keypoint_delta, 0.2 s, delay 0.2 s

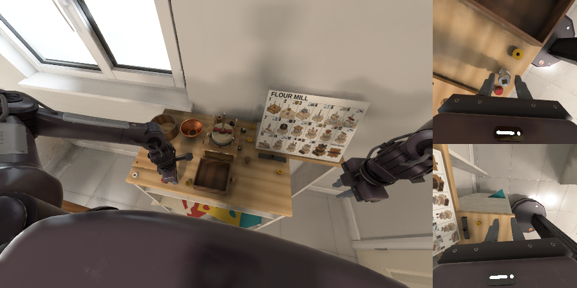R 398 505 158, 0 100 0, -5 0 -100, 26. L -187 670 270, 0 100 0, 19 0 -98, 44. Base. Head 12 56. Camera 717, 0 83 56, 100 0 0

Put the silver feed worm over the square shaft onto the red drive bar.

R500500500 L500502500494500532506500467 B500500500
